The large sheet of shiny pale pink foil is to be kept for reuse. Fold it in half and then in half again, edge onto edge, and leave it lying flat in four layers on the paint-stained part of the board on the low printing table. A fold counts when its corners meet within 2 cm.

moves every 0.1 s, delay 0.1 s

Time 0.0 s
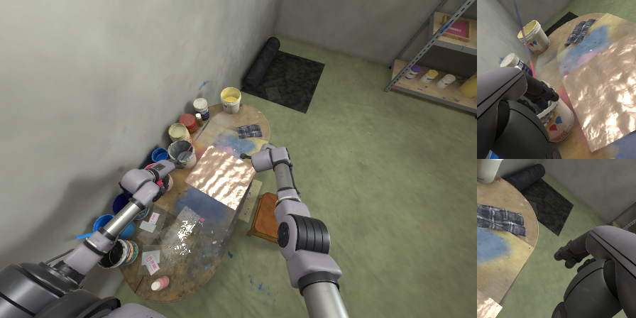C565 R527706348500600500542500591096t515488623i526605624m505606625r484606622l460602603e533614256 L423707326500600500458500409096t515512623i526395624m505394625r484394622l460398603e385637230

hold
R501501500
R506503501503501501500
R514507502507504502500
R524512501511506503500
R535515499515507504500
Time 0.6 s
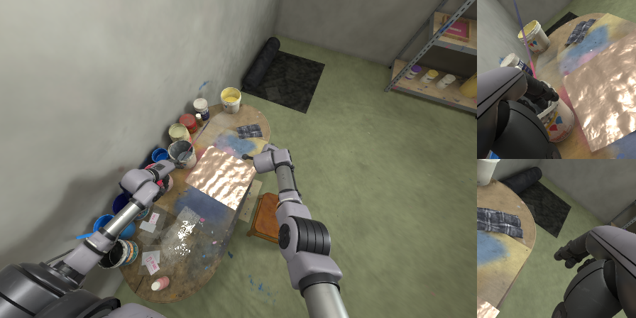C565 R529707348499600505545496589096t515488623i526605624m505606625r484606622l460602603e534617254 L423707326500600500458500409096t515512623i526395624m505394625r484394622l460398603e385637230

R544516495520508504500
R552514487523508503500
R556511477526507502500
R556504466528505501500
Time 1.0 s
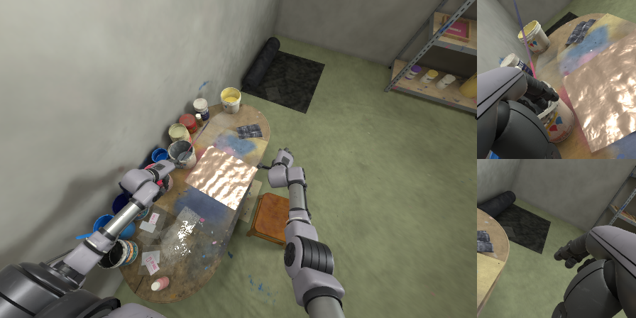C565 R547713347496595531555476580096t515488623i526605624m505606625r484606622l460602603e539630242 L423707326500600500458500409096t515512623i526395624m505394625r484394622l460398603e385637230

R553496455529502500500
R543487446529497499500
R531479440528493498500
R517472436526489498500
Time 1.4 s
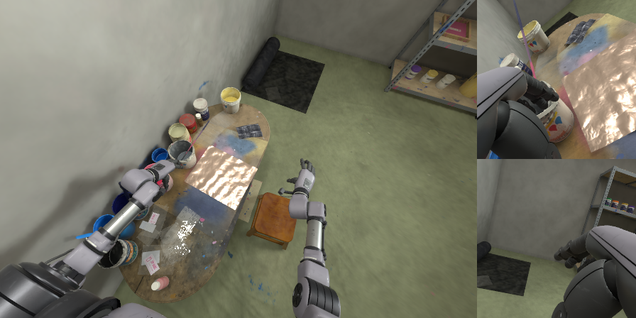C565 R568711331497575566556447563096t515488623i526606624m505606625r484606622l460602603e545646216 L423707326500600500458500409096t515512623i526395624m505394625r484394622l460398603e385637230

R504467434523485498500
R492466435521482498500
R484468441517482499500
R480471449514483500500
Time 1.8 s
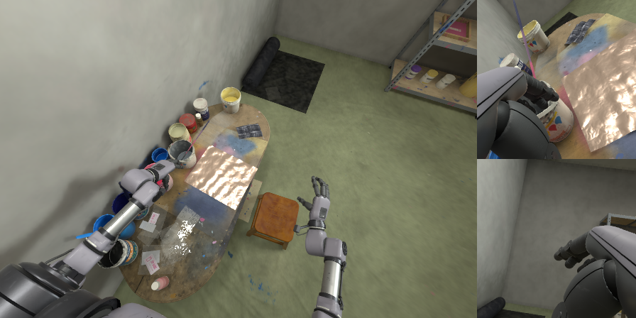C565 R570698305483550585543426552096t515488623i526605624m505606625r484606622l460602603e548651186 L423707326500600500458500409096t515512623i526395624m505394625r484394622l460398603e385637231

R480476457511484500500
R483482468508487500500
R489488480505491501500
R495495493
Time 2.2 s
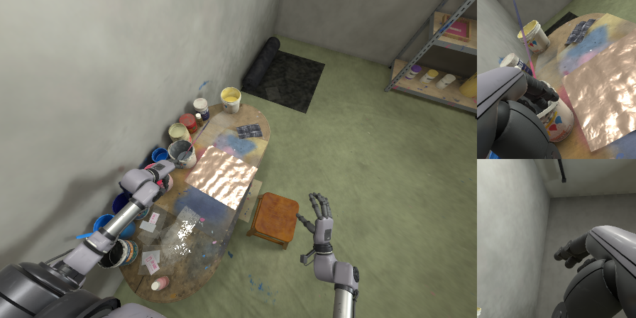C565 R562687286465537586531418548096t515488623i526605624m505606625r484606622l460602603e551649169 L423707326500600500458500409096t515512623i526395624m505394625r484394622l460398603e385637231

hold
hold
R500500500
hold
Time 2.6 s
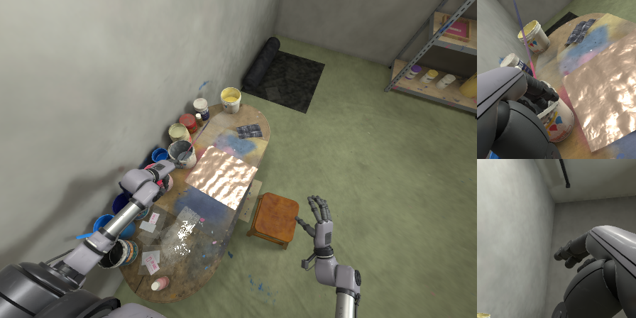C565 R560686284461535585530417548096t515488623i526605624m505606625r484606622l460602603e551649168 L423707326500600500458500409096t515512623i526395624m505394625r484394622l460398603e385637230

B501498503
B503494509
B506489518
B509483526
B511478534
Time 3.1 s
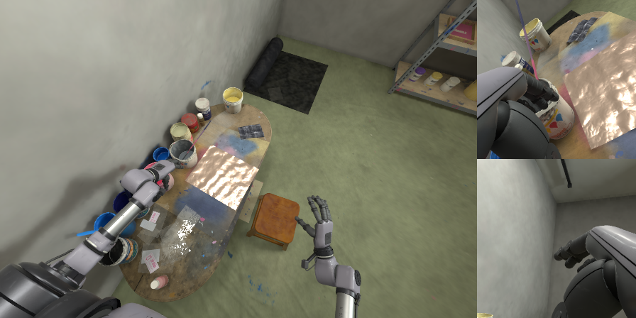C565 R560686284461535585530417548096t515488623i526605624m505606625r484606622l460602603e551649168 L422707326500600500458500409096t515512623i526395624m505394625r484394622l460398603e386637230

B514474541
B517470548
B519465555
B521462561
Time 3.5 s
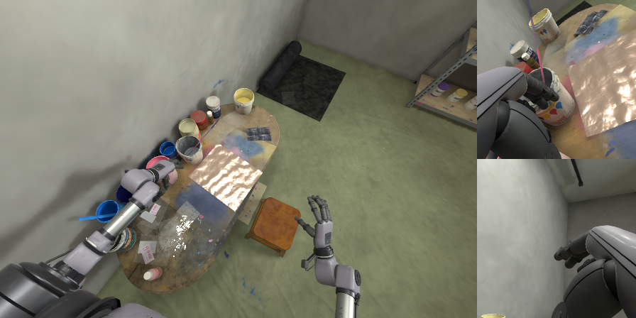C565 R560686284461535585530417548096t515488623i526605624m505606625r484606622l460602603e551649168 L422707326500600500458500409096t515512623i526395624m505394625r484394622l460398603e385637230

B524459566
B526455572
B527453575
B529451579
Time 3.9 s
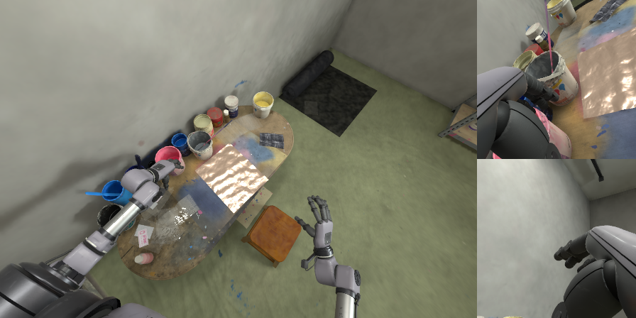C565 R560686284462535585530417548096t515488623i526605624m505606625r484606622l460602603e551649168 L422707326500600500458500409096t515512623i526395624m505394625r484394622l460398603e385637230

B530450581
B531448584
B531448584
B531448584
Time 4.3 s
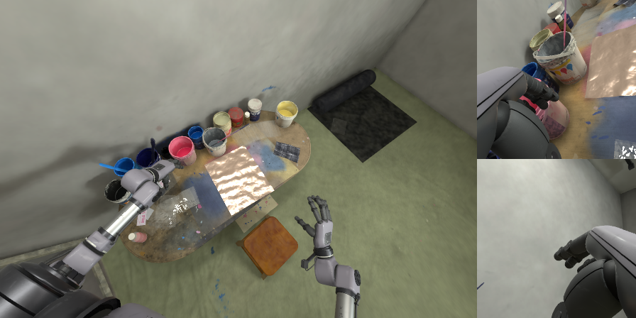C565 R560686284462535585530417548096t515488623i526605624m505606625r484606622l460602603e551649168 L423707326500600500458500409096t515512623i526395624m505394625r484394622l460398603e385637230

B532446587
B530448583
B530449582
B529452579
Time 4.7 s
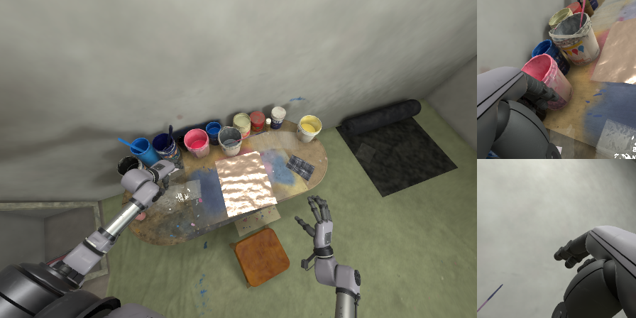C565 R560686284462535585530417548096t515488623i526605624m505606625r484606622l460602603e551649168 L423707326501600500458500409096t515512623i526395624m505394625r484394622l460398603e385637230

B528453577
B525456571
B524458567
B522462561
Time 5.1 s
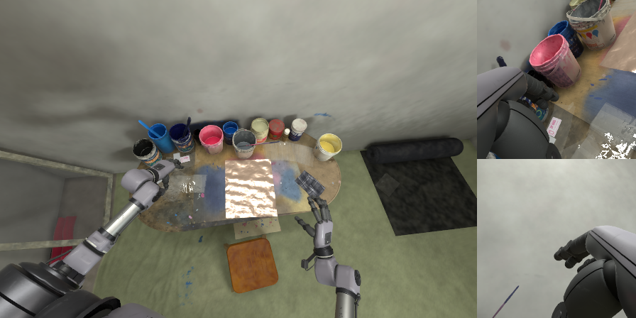C565 R560686285462535585530417548096t515488623i526605624m505606625r484606622l460602603e551649168 L423707326500600500458500409096t515512623i526395624m505394625r484394622l460398603e385637230

B519466554
B516469549
B514473542
B512478534
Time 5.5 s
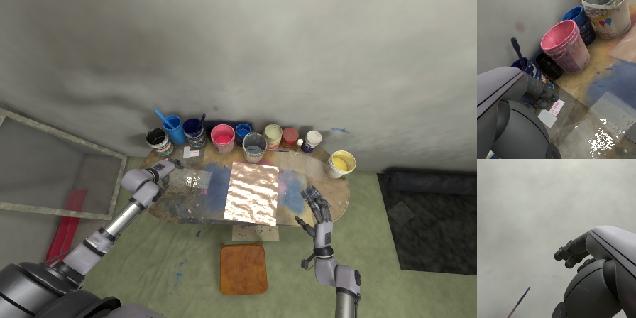C565 R560686285461535585530417548096t515488623i526605624m505606625r484606622l460602603e551649168 L423707326500600500458500409096t515512623i526395624m505394625r484394622l460398603e385637230

B509483527
B506489518
B503494510
hold
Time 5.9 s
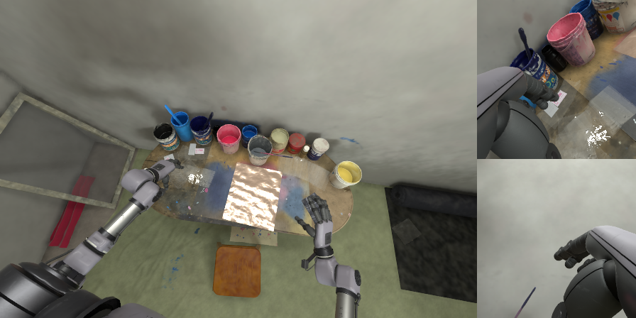C565 R561686285461535585530417548096t515488623i526605624m505606625r484606622l460602603e551649168 L423707326500600500458500409096t515512623i526395624m505394625r484394622l460398603e385637230

hold
hold
hold
hold
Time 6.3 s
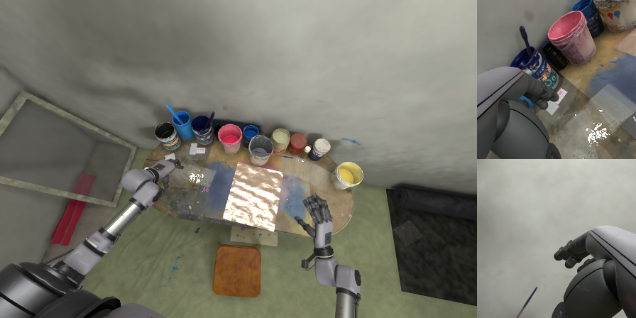C565 R560686284461535585530417548096t515488623i526605624m505606625r484606622l460602603e551649168 L423707326500600500458500409096t515512623i526395624m505394625r484394622l460398603e385637230

R497498492501498500500t500501500i500499500m500499500r500499500l500499501 L511495501501506498500
R493497485503495500500t500504501i500496501m500495500r500495500l501497502 L523491503502513496500
R492496480504493500500t500508501i499493501m500492500r501492500l501494503 L529488504502517496500
R492495480504493500500t500510501i499490501m500490500r501490500l502493504 L530487504502517495500
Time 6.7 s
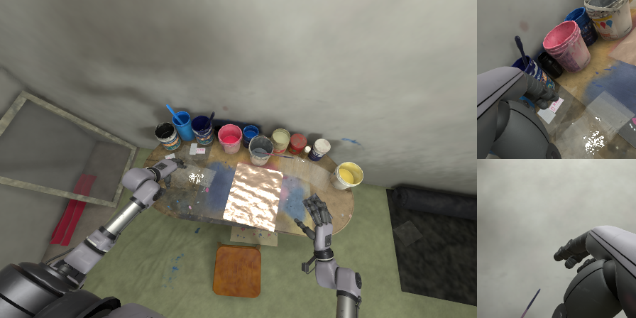C565 R559685281459534585528417547096t515489623i526604625m505605625r484605622l461601604e551648166 L427705326503600501450502413096t515512623i526395624m505394625r484394622l460398603e386638231

R492495481503493501500t500511500i499489500m500489500r501490500l502492504 L530487504502517495500
R491496480504493501500t500511500i499490500m500489500r501489500l502492503 L530487504502518495500
R491496479504493500500t500510500i499490500m500489500r501490500l502491502 L530487504502518495500
R491495480504493500500t500511500i500495500m500496500r501494500l501495501 L530487504502517495500
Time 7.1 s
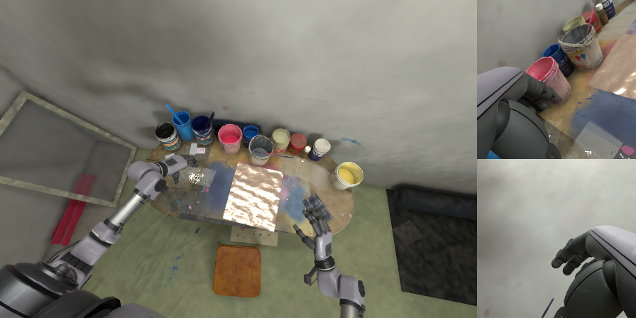C565 R555683273450529582524414545074t515502624i524591626m505592625r485592622l463590609e553647161 L440700328510600503430509429096t515512623i526395624m505394625r484394622l460398603e389639237

R491495480504493501500t500502500i500501500r500499500l500501500 L530487504502517495500
R492496480503493501500t500501500i500499500m500498500r500498500l500502499 L530487505502517495500
R492496481503493500500t500508500i500495500m500497500l500502499 L530488505502517495500
R491495481504493500500t501521497i499488499m500493499l500500499 L530488504502517494500
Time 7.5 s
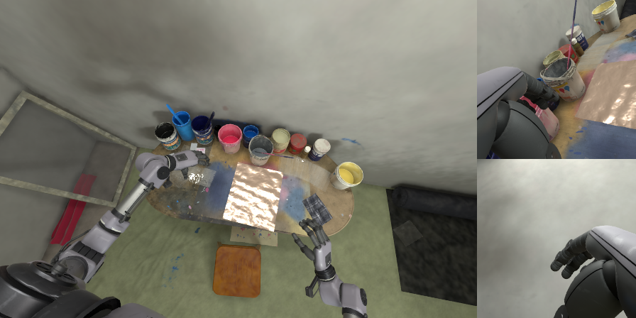C565 R551681264442525578520412543063t515509624i524587626m505587625r486586622l464585610e554645157 L453694330517599503415516449096t515512623i526395624m505394625r484394622l460398603e394641243

R491495481504493500500t500499500i500500499m500499500l499503499 L529488504502517495500
R491496480504493501500t500493500i500502500m500500501r500499500l499503499 L530487504502517495500
R492496480504493501500t499487501i501506500m500502500r500501500 L531487505502517495500
R492495480504493500500m500501500r500501500 L530488505501517495500
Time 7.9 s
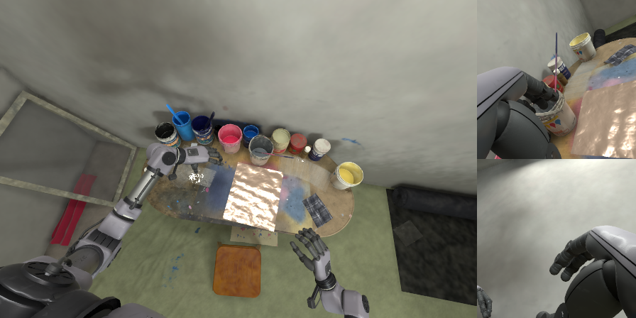C565 R547679255435521573516410540052t515515624i524582625m505583625r486584622l465582611e554644153 L466689331525597501407524473096t515512623i526395624m505394625r484394622l460398603e402644252

R491495480504493500500i500501500 L530488505502517495500
R491496481503493501500 L529488505502517495500
R491496481503493501500 L530487504502517495500
R492495481504493500500 L530487505502517496500
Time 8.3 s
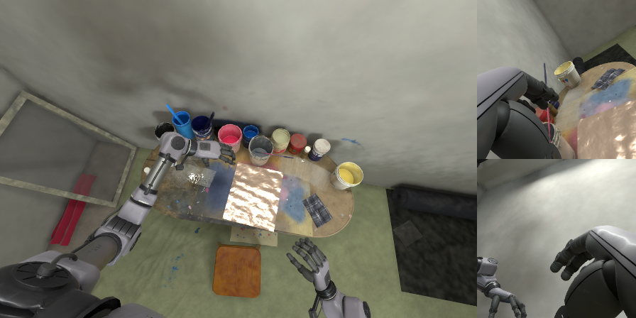C565 R543677247428516567513408537059t515510624i524584625m505584625r486585622l465581611e555642150 L479684333532595497405532498096t515512623i526395624m505394625r484394622l460398603e414645261

R493496482504494500500 L528489505502515496500
R493497484503495500500 L524490504501513496500
R495498491 L513494502501508498500
R498499497500498500500 L504498501
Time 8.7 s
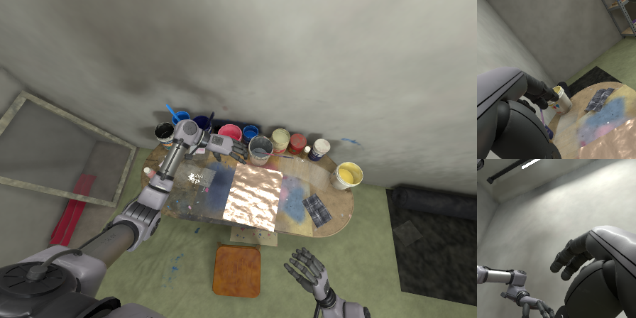C565 R539675239423513562510406533059t515510624i524584625m505584625r486585622l465581611e555641147 L491679335536593492409537520096t515512623i526395624m505394625r484394622l460398603e427643270

hold
hold
hold
Lt517491502i501493497m500497500
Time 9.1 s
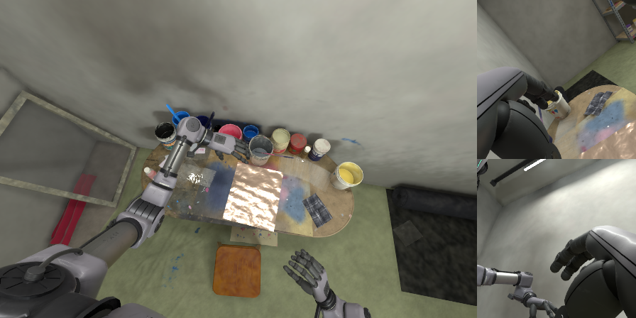C565 R539674238422513561510406533059t515510624i524584625m505584625r486585622l465581611e555641147 L493678335536593491410538523096t515512623i526395624m505394625r484394622l460398603e429642272

Lt548461497i502480490m500484497r499492498l500498499
Lt560431479i503471482m500471491r498479491l499493496
Lt539411459i504469476m500462481r497474486l497486489
Lt500419455m500470481r497473481l497485487
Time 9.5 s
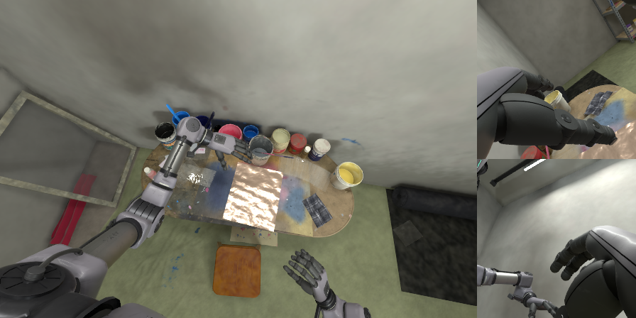C565 R539674238422513561510406533059t515510624i524584625m505584625r486585622l465581611e555641147 L492678335536593491410537522078t572465614i528372612m505372620r483380617l460395601e429642271

Lt481449470m500484488l497486486
Lm500493493r499489490
Lt487492497i500497496r499495495
Lt493496498
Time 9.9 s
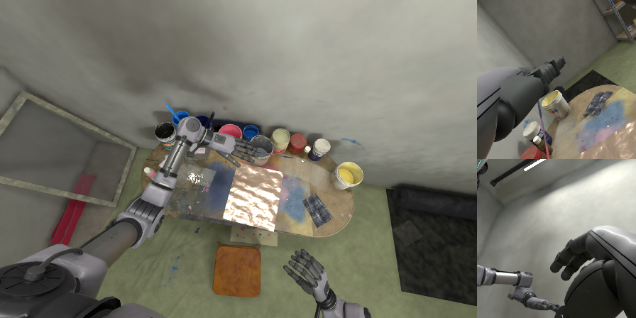C565 R539674238422513561510406533059t515510624i524584625m505584625r486585622l465581611e555641147 L492678335536593491410537522031t561399576i530360601m505348604r480357600l456381590e429642271

R500502500 L500502500
R500506500e499506500 L500506500e500506500
R500510500e500512500 L500511500e500512500
R500515500e500516499 L500515499e500516500
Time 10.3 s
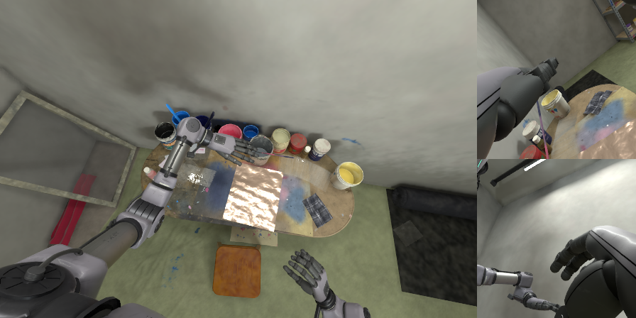C565 R539675238422513561510406533059t515510624i524584625m505584625r486585622l465581611e555640147 L492679335536593491410537522028t556396574i530360601m505347602r480355598l456381589e429642271

R500518500e500518500 L500518499e500518500
R500522500e499522502 L500522500e500520500
R500526500e498523503 L500526500e501521501
R500525500e499523503 L500525500e501521501
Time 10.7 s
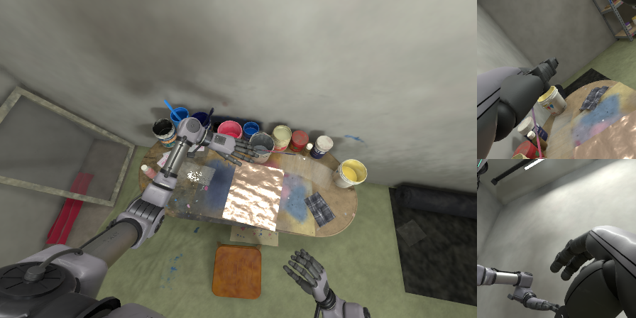C565 R539675238422513561510406533059t515510624i524584625m505584625r486585622l465581611e555640147 L492679335536593491410537522028t556396574i530360601m505347602r480355598l456381589e429641271

R500521500e499522501 L500521500e500521501
R500521500e500521500 L500521500e500521501
R500521500e500521500 L500520500e500521501
R500520500e500521500 L500520500e500520501
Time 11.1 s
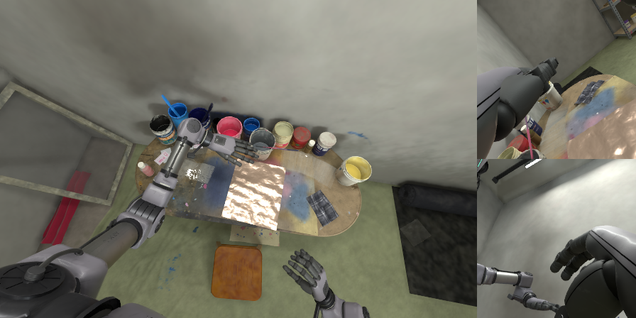C565 R539676238422513561510406533059t515510624i524584625m505584625r486585622l465581611e555640148 L492680335536593491410537522028t556396574i530360601m505347602r480355598l456381589e429641271

R500519500e500520499 L500519500e500520501
R500521500e500521500 L500520500e500520501
R500521500e500522500 L500521500e500521501
R500521500e500521500 L500521500e500521501
